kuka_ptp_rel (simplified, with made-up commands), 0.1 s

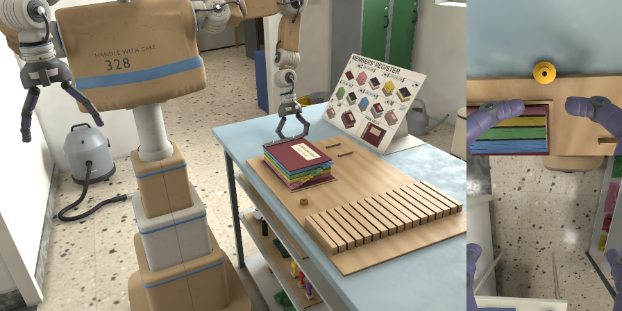R joints 126 7 -126 60 -84 45 44, 470 -217 394, 0 0 -100, 0 100 0, 126, tips 0 -74 146, 0 74 147. L joints 32 98 -114 117 11 -18 -8, 130 510 40, 31 -1 -95, 2 100 -1, 37, tips 0 27 130, 0 -26 130. Torso joints 652. Base. Camera 1310 -108 679, -85 26 -46, 34 93 -10

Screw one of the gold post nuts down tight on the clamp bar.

R: PTP_REL {A1 -0.01, A2 -0.02, A3 -0.03, A4 -0.05, A5 0.01, A6 0.03, A7 -0.03}
L: PTP_REL {A1 -1.93, A2 -1.99, A3 -3.43, A4 -1.73, A5 8.59, A6 1.17, A7 -2.21}
L: GRIP(36.9)
